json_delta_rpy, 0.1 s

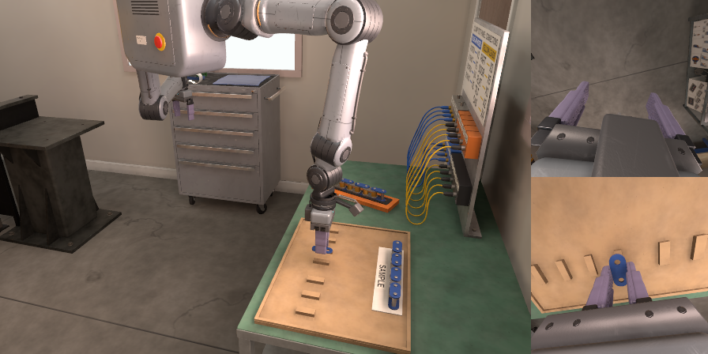R 14 -546 906, 0 0 -100, -90 -43 0, 24. L 361 500 1007, 0 0 -100, 0 -100 0, 94. Base. Camera -777 -1092 1539, 66 63 -41, 68 -73 -2

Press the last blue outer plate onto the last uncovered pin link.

{"right": {"grip": 0.00}}
